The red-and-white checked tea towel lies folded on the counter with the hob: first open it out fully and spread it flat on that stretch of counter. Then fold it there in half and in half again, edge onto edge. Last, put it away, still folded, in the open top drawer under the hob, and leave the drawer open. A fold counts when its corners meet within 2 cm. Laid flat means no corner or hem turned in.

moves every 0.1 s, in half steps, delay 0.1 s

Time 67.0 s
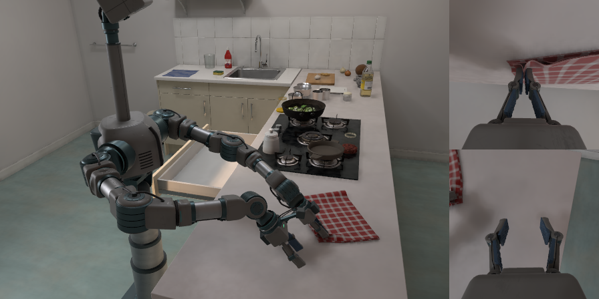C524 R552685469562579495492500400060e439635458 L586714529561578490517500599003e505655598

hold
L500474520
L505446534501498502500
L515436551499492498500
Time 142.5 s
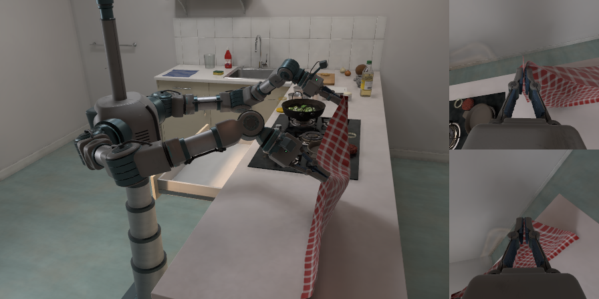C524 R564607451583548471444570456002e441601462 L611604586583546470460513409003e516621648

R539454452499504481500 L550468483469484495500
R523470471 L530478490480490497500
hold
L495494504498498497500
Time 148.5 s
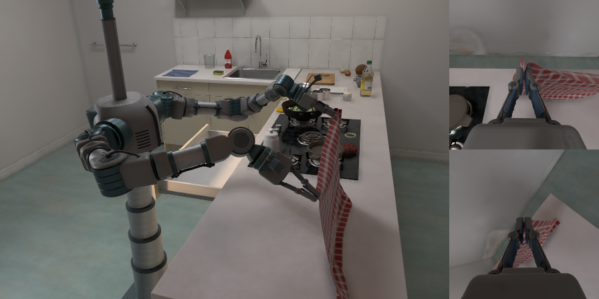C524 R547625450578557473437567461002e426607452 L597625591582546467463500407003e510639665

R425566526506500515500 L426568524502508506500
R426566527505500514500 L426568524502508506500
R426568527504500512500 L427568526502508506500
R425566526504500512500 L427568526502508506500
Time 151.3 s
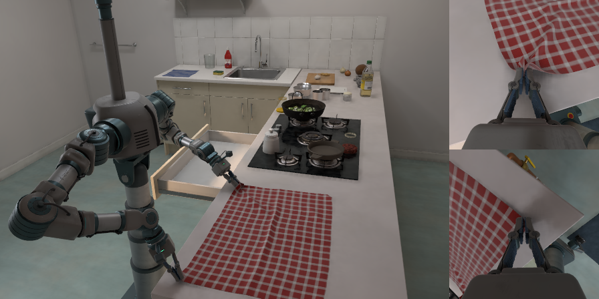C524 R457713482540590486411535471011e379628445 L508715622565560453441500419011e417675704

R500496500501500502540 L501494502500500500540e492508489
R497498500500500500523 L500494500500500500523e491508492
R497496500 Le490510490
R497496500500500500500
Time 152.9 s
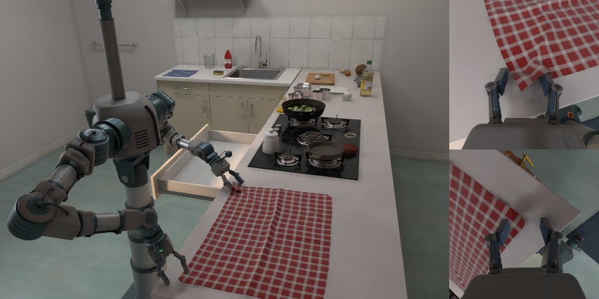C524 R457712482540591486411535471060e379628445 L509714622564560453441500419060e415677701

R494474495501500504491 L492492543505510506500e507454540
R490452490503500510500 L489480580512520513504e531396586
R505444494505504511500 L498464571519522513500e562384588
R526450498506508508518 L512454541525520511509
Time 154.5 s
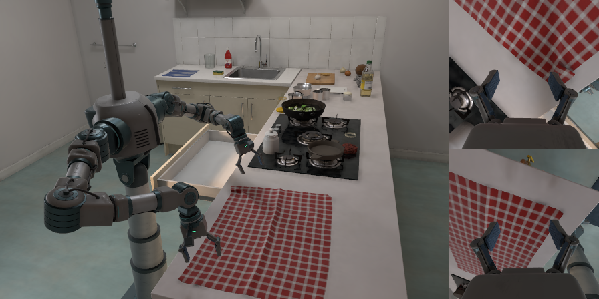C524 R483692479519598493402519502089e404623445 L531694622532592478408524468089e474658702

R545494497508516507500 L545486460522524506500
R543494498506516508503e554496513 L540488463519526509503
R543496498503514508500e552494514 L538492464515528511500
R543498498503514508500e555496517 L540496466512530513500
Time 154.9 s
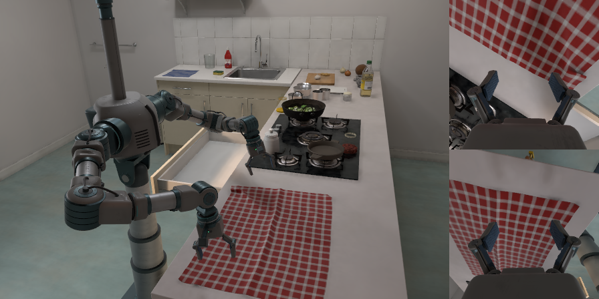C524 R493692478512599496402513514092e415623447 L540693613522597487403521490092e488662686

R544500495503514508500 L538498467512530513500
R544500495503514508500 L536498468514530512503
R544500495505514506500 L535498467512530513500
R544502495505514506504 L535500467512530513500
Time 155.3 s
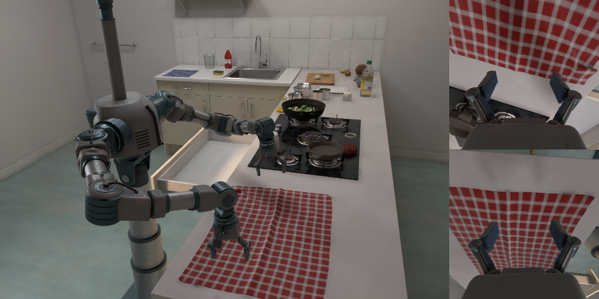C524 R505693477504600499404505526092e426623451 L550693605507600493402508518095e498660672

R544500495503514508500 L537500466514530512500e543472431
R540500498503512508500 L533500471513526511500e541464440
R523498498502508503500 L518498484506514505500
L503496498
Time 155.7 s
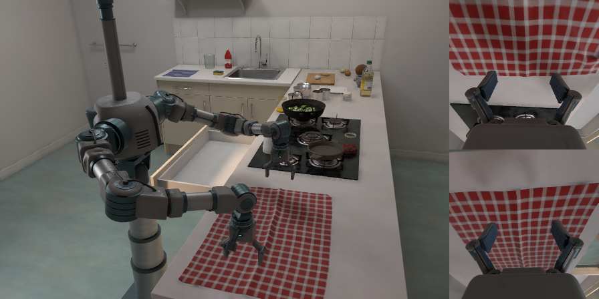C524 R512694476499600501406499533096e435624456 L556694600500600500405499533095e506654661

hold
L495496504499500498500
hold
hold
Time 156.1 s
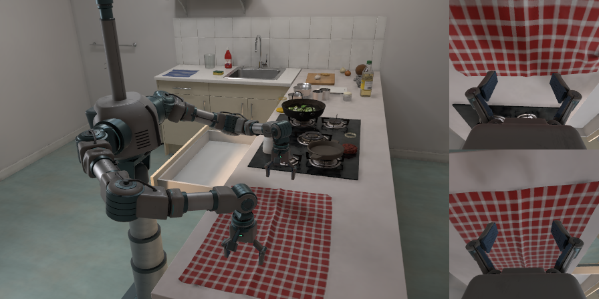C524 R512693476500600501406500533096e434624456 L556694600500600500406500533095e506654661

hold
hold
hold
hold
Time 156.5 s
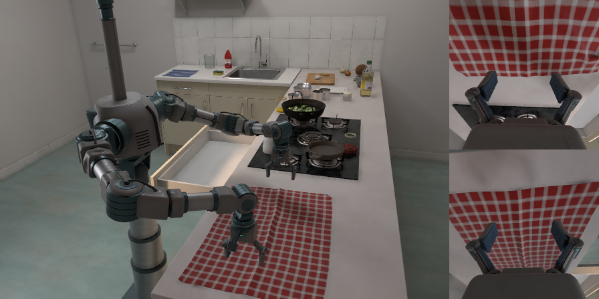C524 R512693476500600500406500533096e434624456 L556694600500600500406500533095e506654661

R498498501
R500498497
hold
R498498501
hold
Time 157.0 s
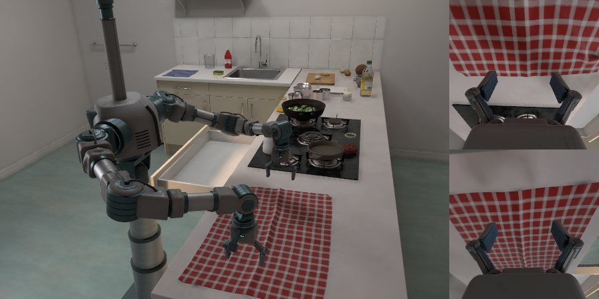C524 R512694475500600501406500533096e434624456 L556694600500600500406500533095e506654661

hold
L519496499495488494493
L536496496489474485485
L544498495490470483500
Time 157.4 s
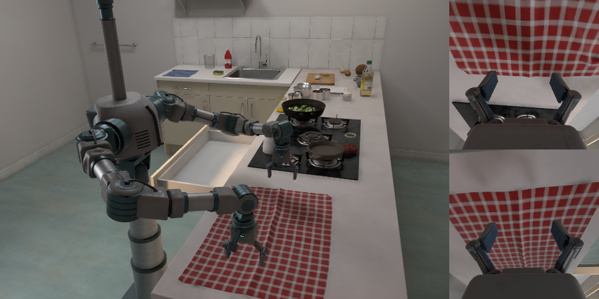C524 R512694476500600500406500533096e434624456 L560694599505600496403506524084e506655661

L543498498490470483488
L545496497489470481500
L545498497487470482491
L543500498487470482500
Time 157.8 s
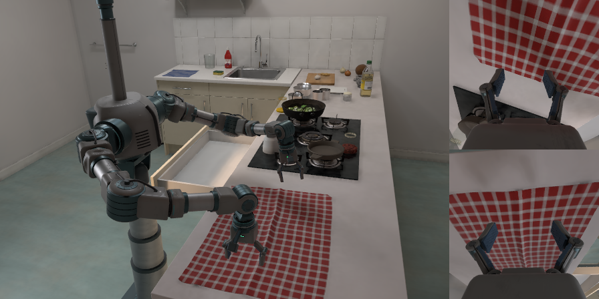C524 R512694476500600500406500533096e434624456 L570694598519598491402519501065e505656660

L544502500487470482492
L544504500484472485500
L544506500480476490493
L543508498473482497500
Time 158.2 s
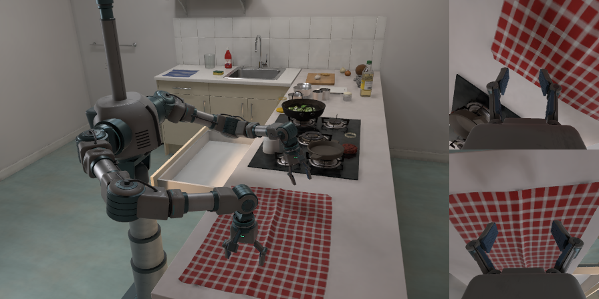C524 R512694476500600500406500533096e434624456 L581696597530594483406526476051e505657659

L543510498467488502492
L542514499465492503500
L543516501465492503493
L543516501464490504500
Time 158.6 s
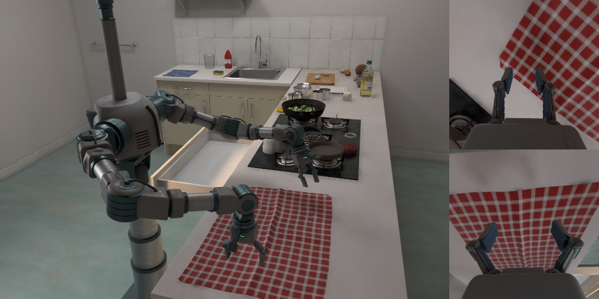C524 R512694476500600500406500533096e434624456 L590699596529589464407516466037e505658656

L542516499464490504493
L544516500464492504500
L542516499465492503500
L522508499478494501500
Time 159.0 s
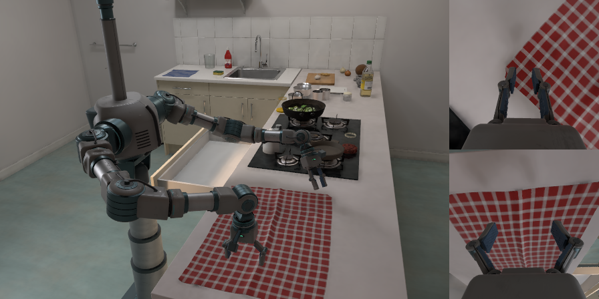C524 R512694476500600500406500533096e434624456 L600704596527578444409501457030e507657649

hold
hold
L497496502
hold
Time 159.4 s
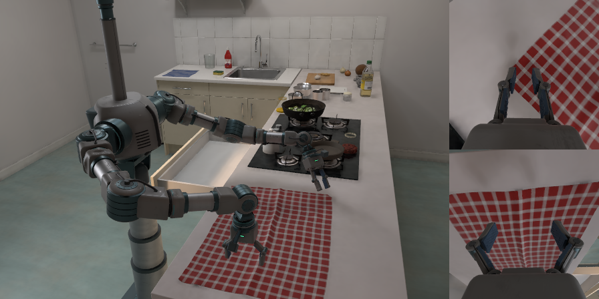C524 R512694476500600500406500533096e434624456 L600704596528576442410500456030e507657648

hold
hold
hold
L493494500
L491494502
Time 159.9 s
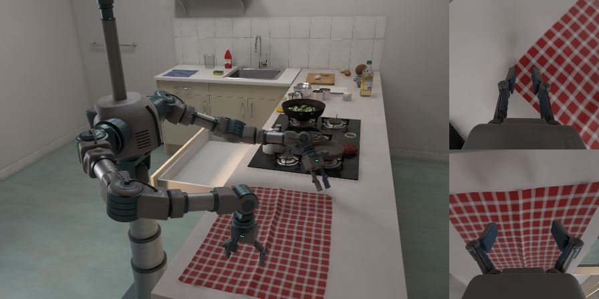C524 R512694476500600500406500533096e434624456 L600704596528576442410500456030e507657648

hold
hold
hold
L497524500
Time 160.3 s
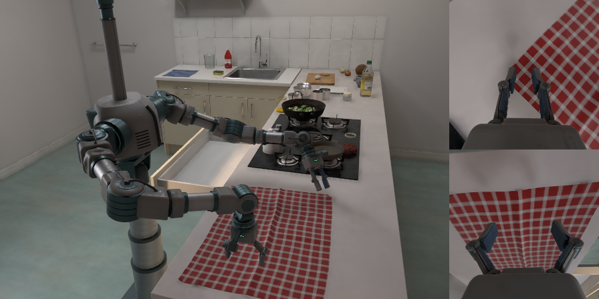C524 R512694476500600500406500533096e434624456 L600704596528576442410500456030e507657649

L497550500
L494550499
L494532499
L494514502
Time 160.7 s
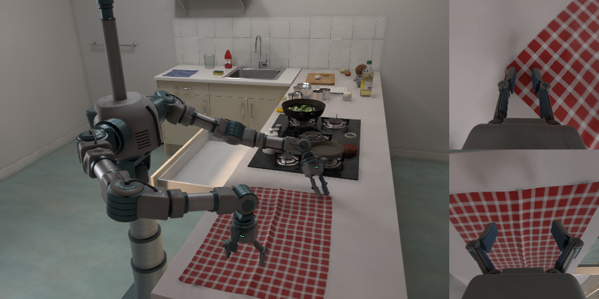C524 R512694476500600500406500533096e434624456 L600714596528576442410500457030e507657644

L494500502
hold
hold
L496498501501500502490
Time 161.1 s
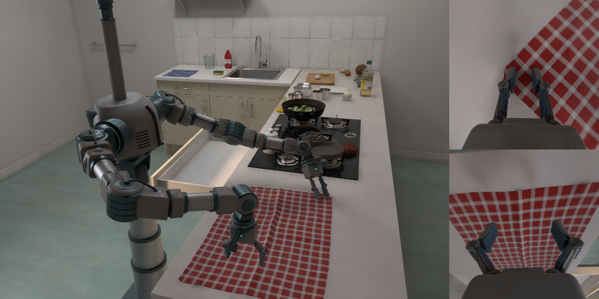C524 R512694476500600500406500533096e434624456 L600714596528576442410500456030e507657643

L494498499501500502490
L493498500500500500490
L492498503500500500490
L495498504500500500490
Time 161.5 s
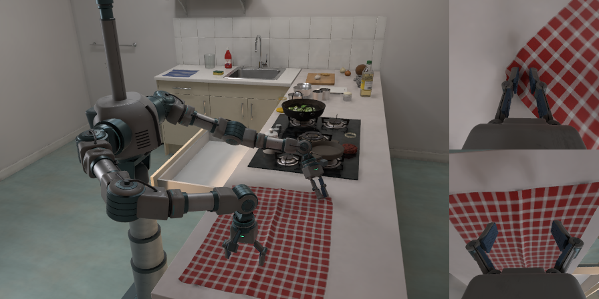C524 R512694476500600501406500533096e434624456 L600714596528576442410500457010e507657643

L496498501500500500494
L494498502500500500495
hold
hold
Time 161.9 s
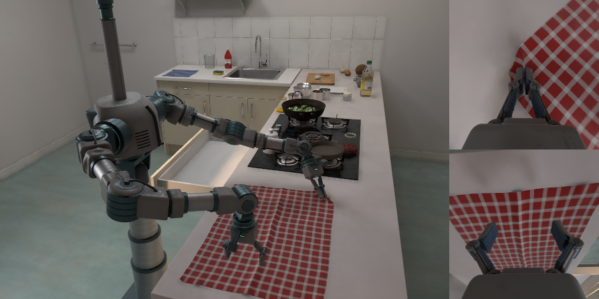C524 R512694476500600501406500533096e434624456 L601714596528576442410500457002e508657643

L491484502
L490470503
L491460502
L490462500
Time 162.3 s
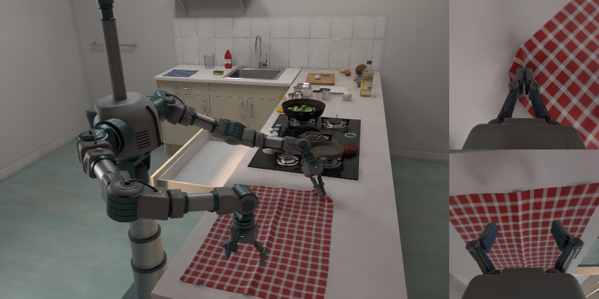C524 R512694476500600501406500533096e434624456 L600710596528576442410500457002e507658647

L493476500
L496490501
hold
hold
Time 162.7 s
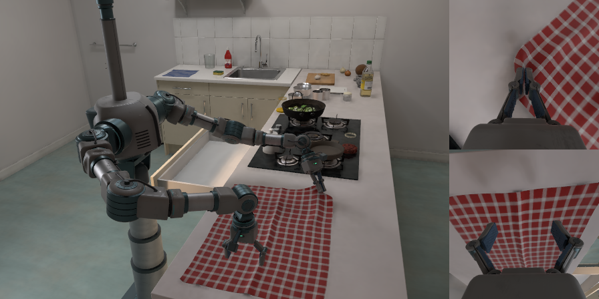C524 R512694476500600500406500533096e434624456 L599708596528576442410500457002e506658648

hold
hold
L493502500505498486500e486524505
L492510499510498473500
L483512497514500468500
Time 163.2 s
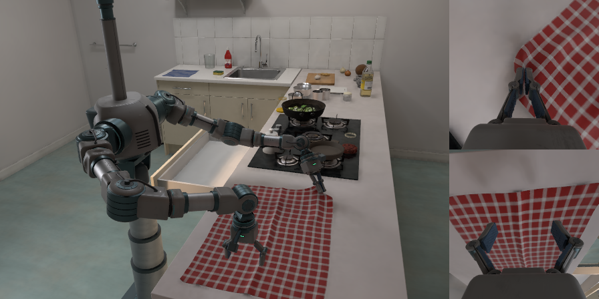C524 R512694476500600501406500533096e434624456 L598709595538575446411514456002e503663651

L477510492512500469500
L474506492507500480500
L476502491
L477500492
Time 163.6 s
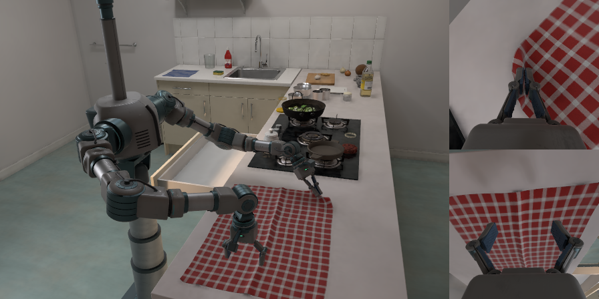C524 R512694476500600501406500533096e434624456 L594711594547572449413526457002e497670658

L476502491
L474502492
L477504492
L485502496
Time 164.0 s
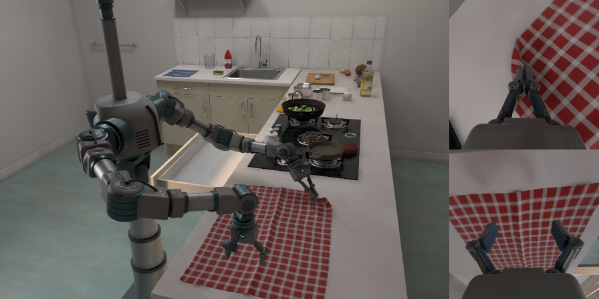C524 R512694476500600500406500533096e435624456 L589712592547572449413526457002e494672660

hold
hold
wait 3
L498498501
hold
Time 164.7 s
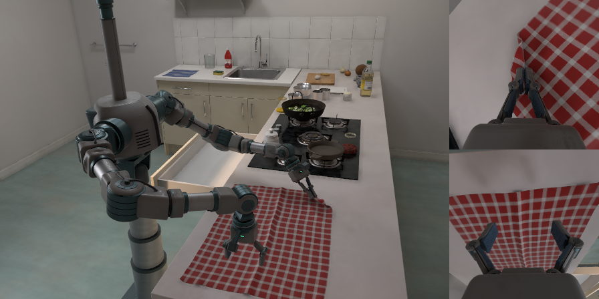C524 R512694476500600500406500533096e435624456 L589713592547572449413526457002e494672660

L500498500
hold
L498496501
hold
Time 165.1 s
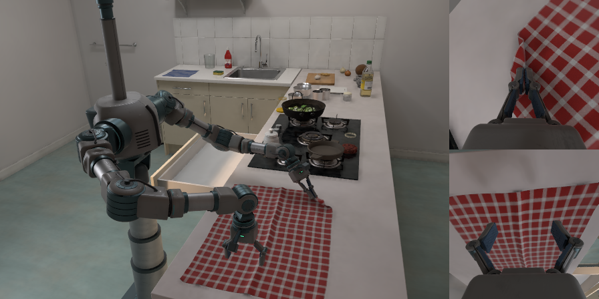C524 R512694476500600500406500533096e435624456 L589713592546573449413526457002e494672660

L489484498
L471462491
L458452486
L451458481503500498500
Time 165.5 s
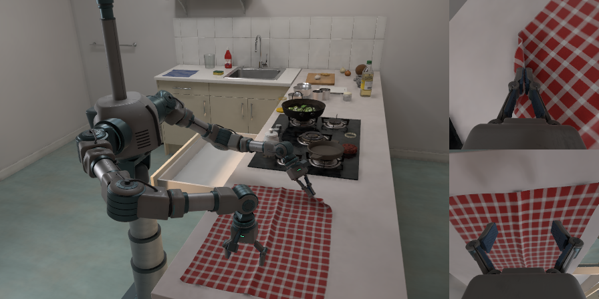C524 R512694476500600501406500533096e435624456 L583706590547572450414527457002e493673664

L450474480510498493500
L449490478518496487500
L450502480523494483500
L453508480523494483500
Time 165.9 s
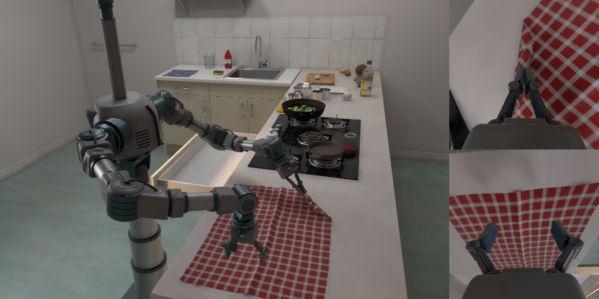C524 R512694476500600501406500533096e435624456 L574704586555573459418539459002e490675666

L453518480516496488500
L453532480507498492500
L462530486503500498520
L481512494500500500500
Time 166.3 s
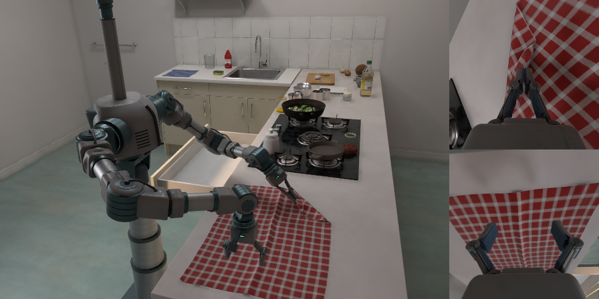C524 R512694476500600501406500533096e435624456 L565710582560572466421547461006e485680665

R498496501 L494498499
L498496501
L498494501
hold
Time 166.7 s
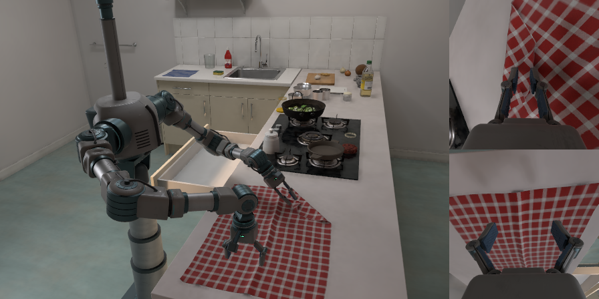C524 R512694475500600501406500533096e435624456 L564710582560572466421547460022e485680665

L489486498
L471472491
L467468489500500507503
L481474494498498521500
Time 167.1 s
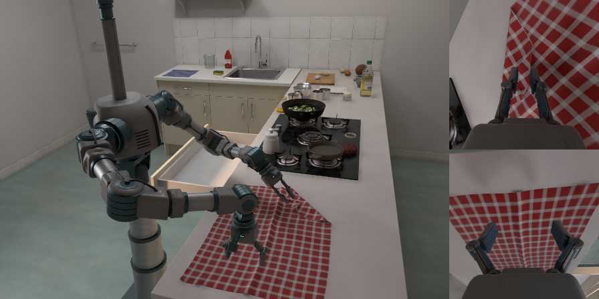C524 R512694475500600501406500533096e435624456 L560705580557575466419544460025e485680665

L496478498495498531503
L502478499493498535500
L503478500493498535500
L501476502495500534500
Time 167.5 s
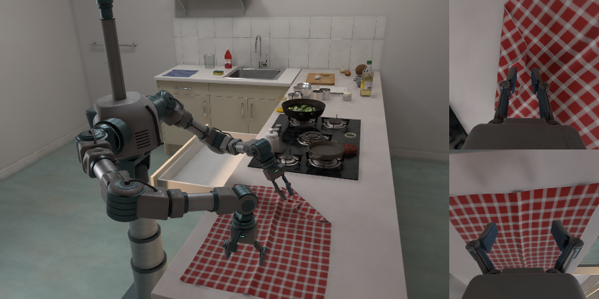C524 R512694475500600500406500533096e435624456 L560701580538585464412521457027e491676661

L502474503496500535503
L502474503496498535500
L501480502496498525500
L500490500498500511500
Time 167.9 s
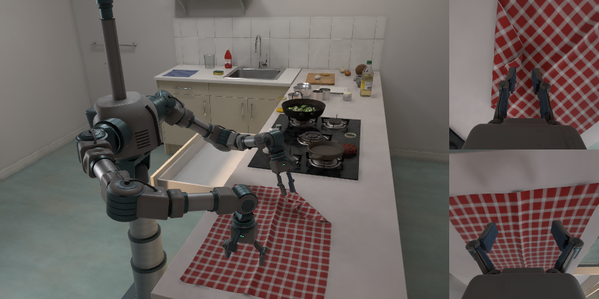C524 R512694475500600501406500533096e435624456 L561697580519590462410501456030e497671656

L498494501500500503500
L497496502
hold
L504508502507500502521
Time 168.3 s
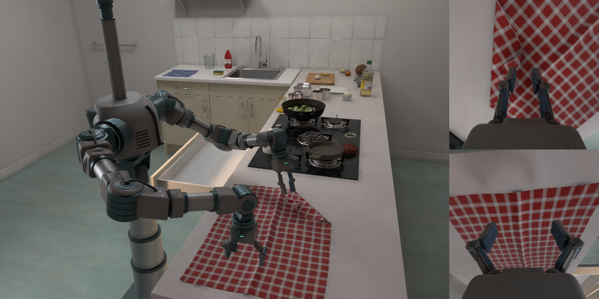C524 R512694475500600501406500533096e435624456 L561697580519590462410500456030e497671656

L514524505517500510500
L519534506525500514540
L519538506529500513529
L514534505525500511517
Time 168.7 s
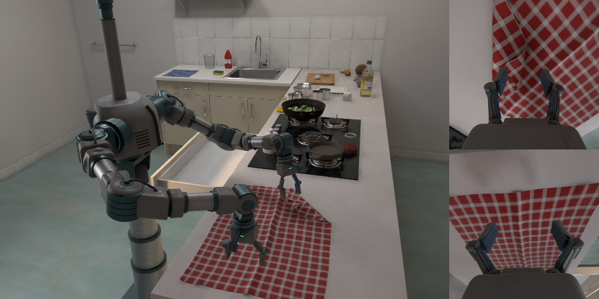C524 R512694475500600500406500533096e435624456 L565706581509597480410499457076e502666647

L508530504518500507500
L506528505510500503500
L502528503e497508480
L500526503
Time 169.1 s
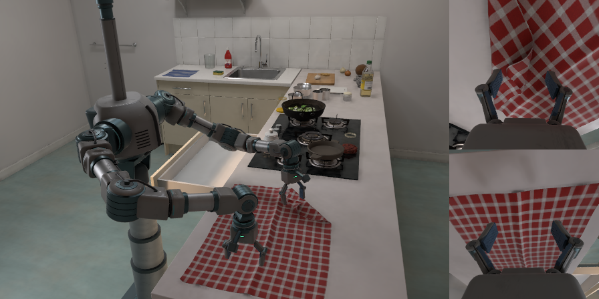C524 R512694475500600501406500533096e434624456 L567711581507599486410500457080e503665642

L498528501
L498520501
L497508502
hold
